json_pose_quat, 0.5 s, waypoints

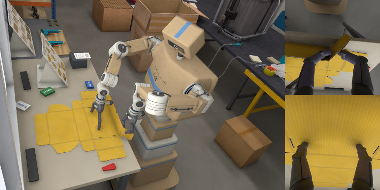R 455 -45 815, 10 0 -100, 0 100 0, 126, tips 0 -76 146, 0 75 147. L 328 111 851, 17 -1 -99, -12 99 -3, 8, tips 0 17 140, 0 -8 140. Base. Camera 862 961 1942, -44 -64 -62, -89 41 21
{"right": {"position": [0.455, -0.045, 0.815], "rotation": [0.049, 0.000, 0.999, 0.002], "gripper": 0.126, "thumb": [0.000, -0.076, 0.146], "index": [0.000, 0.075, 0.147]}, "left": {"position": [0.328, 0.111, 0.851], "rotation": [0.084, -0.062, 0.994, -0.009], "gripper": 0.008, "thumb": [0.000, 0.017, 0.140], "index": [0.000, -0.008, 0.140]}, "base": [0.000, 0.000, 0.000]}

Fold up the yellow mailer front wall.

{"right": {"position": [0.453, -0.046, 0.798], "rotation": [0.046, -0.004, 0.999, 0.006], "gripper": 0.119, "thumb": [0.000, -0.056, 0.152], "index": [0.000, 0.050, 0.153]}, "left": {"position": [0.327, 0.111, 0.850], "rotation": [0.080, -0.040, 0.996, -0.008], "gripper": 0.036, "thumb": [0.000, 0.031, 0.129], "index": [0.000, -0.037, 0.138]}}
